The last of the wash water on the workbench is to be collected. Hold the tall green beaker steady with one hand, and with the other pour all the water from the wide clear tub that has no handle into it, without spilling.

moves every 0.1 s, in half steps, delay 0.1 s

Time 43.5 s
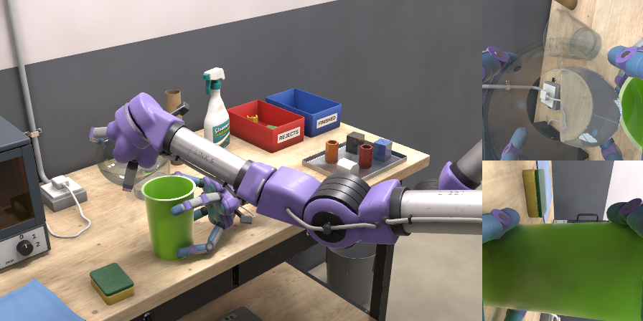C526 R454681543414505449461429559146t500419679i586497679m498584680r425501679 L436643558477557579596529507149t500584678i575497678m501415679r416499679

L504506498508500512500
L503508497511500515500
Ri489507501m506492501 L503506497511500515500
L505504498511500515500
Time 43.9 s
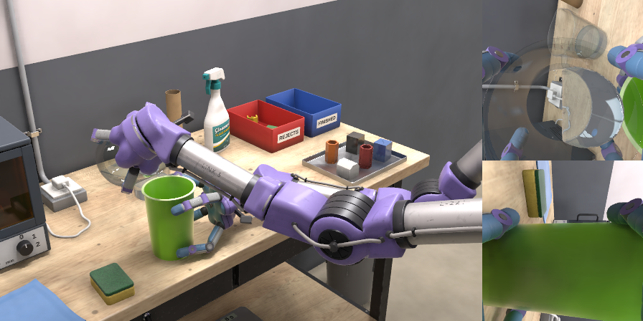C526 R454681543414505449461429559146t500419679i586497679m498584680r425501679 L436645557472550582592537509149t500584678i575497678m501415679r416499679

L505500498511500515500
L505500496511500515500
L505498496511500515500
Rm507492500r511494500 L506496495511500515500
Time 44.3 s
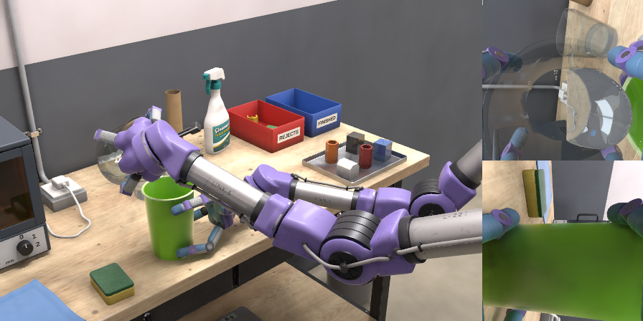C526 R454681543414505449461429559146t500419679i586497679m498584680r425501679 L437644557467540586588547512149t500584678i575497678m501415679r416500679

L507494497511500515500
L505494498511500515500
L506494495511500515500
L506492493512500517500
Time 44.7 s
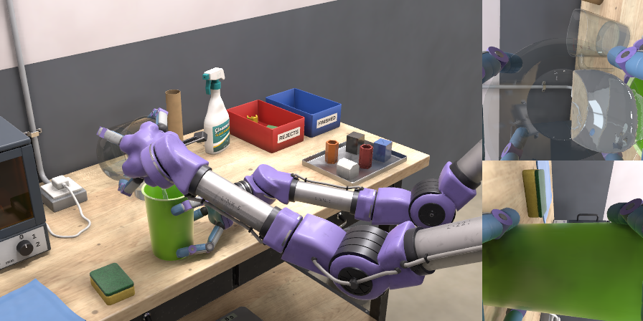C526 R454681543414505449461429559146t500419679i586497679m498584680r425501679 L438643556463529588582555516149t500584678i575497678m501415679r416500679

L506492495514500516500
Ri489507501m508492500r511493499 L506492495513500514500
L508492494511500515500
L508492494512500517500
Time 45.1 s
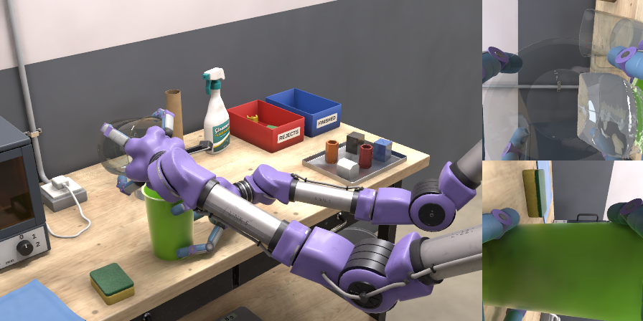C526 R454681543414505449461429559146t500418679i586497679m498584680r425500679 L440641555460517590575563521149t500583678i575497678m501415679r416500679

L508494494512500517500
L508492494511500515500
L508492494511500515500
L508492494511500515500
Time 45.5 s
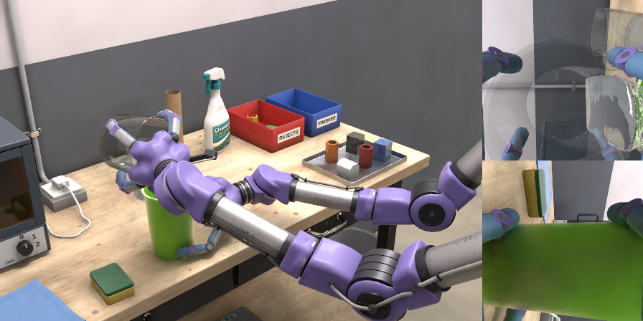C526 R454682543414505449461429559146t500418679i586497680m498584680r425500679 L441639554459505591567569527149t500583678i575497678m502415679r417500679

Rt500510500i481503499m502484499r517500498 L508494494511500515500
L508490494512500517500
L508490494512502517500
Rt500512500i481504500m503485500r518498499 L508490494511502515500
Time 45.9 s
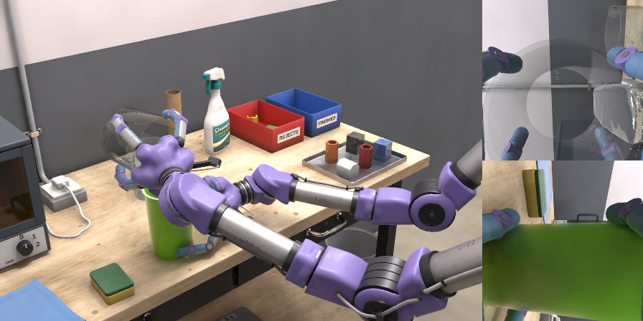C526 R454681543414506449460429559143t500419679i584496679m497582679r427502679 L443636552459493591559574532148t500583678i575497678m502415679r417500679

L510490493513500514500
L510488493513500514500
Rt500512499i481504500m503484500r518497498 L508490494511500515500
L505494496507500510500
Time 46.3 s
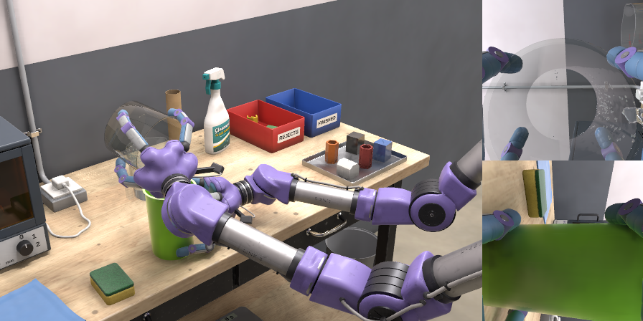C526 R454682543414506449460429559142t500420679i583496679m497582679r427503679 L445633551461481590551577538148t500583678i575497678m502415679r417500679

hold
hold
hold
hold
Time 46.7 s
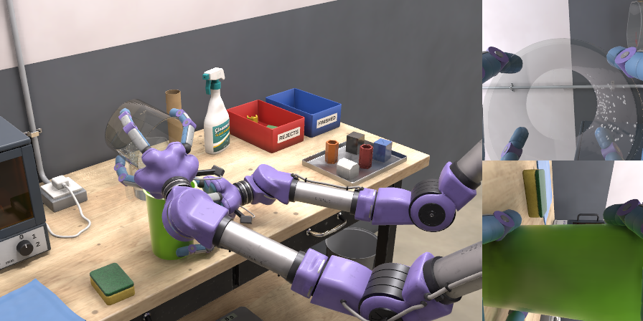C526 R454682543414506449460429559140t500421679i581495679m496581679r427504679 L445633551461479590550577539148t500583678i575497678m502415679r417500679

hold
Ri484505500m504487500r516496499
Rt500510500i485505500
Rt500509500i486505500m504488500r515496499
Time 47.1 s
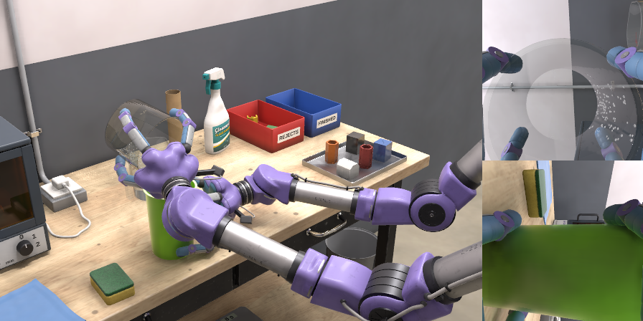C526 R454682543414506449460429559140t500421679i581496679m496581679r427504679 L445633551461479590550577539148t500583678i575497678m502415679r417500679

Rm504489500
Ri487504500r514496499
hold
hold
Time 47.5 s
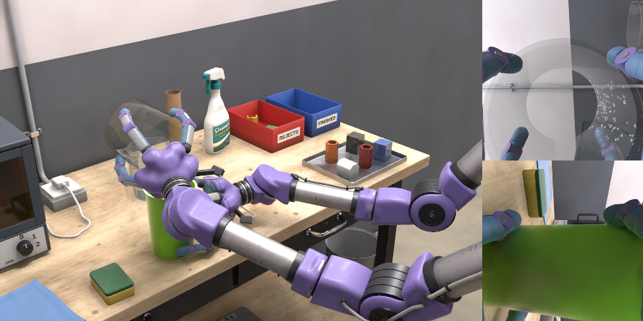C526 R454682543414506449460429559140t500421679i581495679m496581679r427504679 L445633551461479590550577539148t500583678i575497678m502415679r417500679

hold
hold
hold
hold
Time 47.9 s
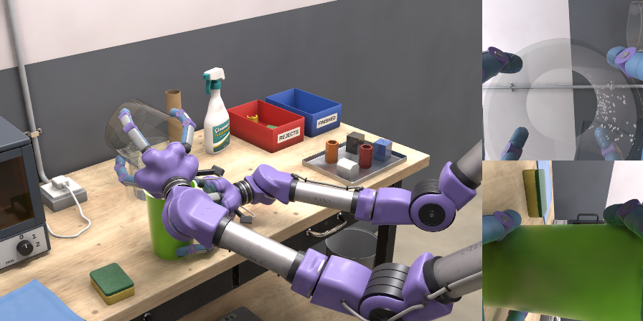C526 R454682543414506449460429559140t500421679i581495679m496581679r427504679 L445633551461479590550577539148t500583678i575497678m502415679r417500679

L497508508491500489500
L491516513483500477500
L487516515479500472500
L486518513478500471500
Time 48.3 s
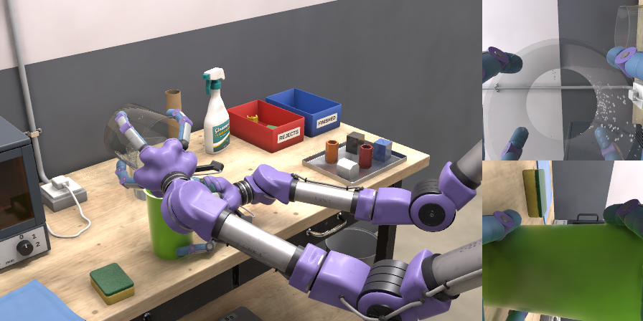C526 R454682543414506449460429559140t500421679i581495679m496581679r427504679 L444637553460494591560573532148t500583678i575497678m502415679r417500679

L485516511478500471500
L484514509478500471500
L483508501478500471500m497543495r541500495
L485504491478498471500
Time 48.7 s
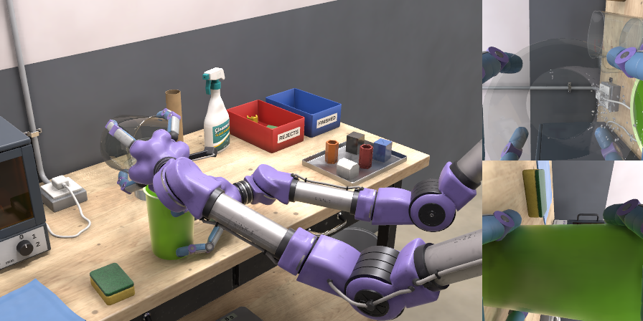C526 R454682543414506449460429559140t500421679i581495679m496581679r427504679 L440641555461517591576562521148t500583678i575497678m502415679r417500679

L486496473480490474500
L486486460484482479500
L486478449486476478500
Rt500507500i490504500m503492500r511497499 L487476447487474475500
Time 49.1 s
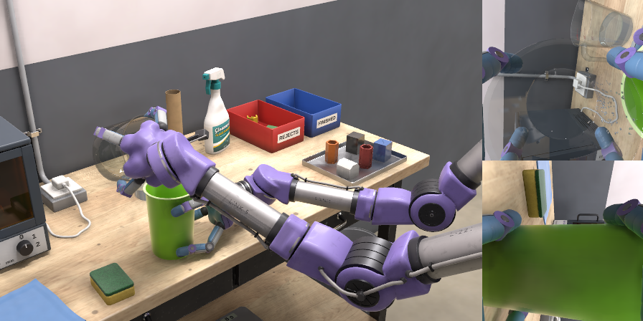C526 R454682543414506449460429559140t500421679i581495679m496581679r427504679 L437639546456536582583550523148t500583678i575497678m502415679r417500679

R500498500t500502500i497501500m501497500r504499500 L488474449487474475500
R500496500t500499500i501500500m500501500r499500500 L489474452487476475500
R503494501t500497500i503500500m500503500r497500500 L490474454490476474500
R506494504t500495500i505501500m501505500r496500500 L491480456490476474500m496543495r541499495
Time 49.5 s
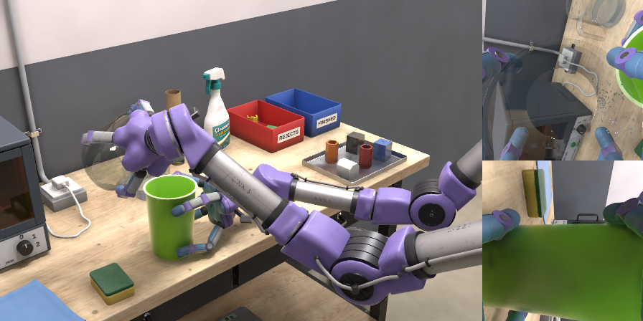C526 R454681543414506449460429559145t500418679i583494679m495583679r424505679 L435634535450551570586536536148t500583678i574497678m502415679r417500679

R518496510t500484500i518504500m504518500r478497500 L489484457492476473500
R527498516t500493500i509505500m505510500r485496500 L490490458493476470500
R539498522t500486499i516505499m505518498r481497499 L492494458493478470500
R545492526500498500500t500497500i503503500m502504499r496498499 L492498458493478470500
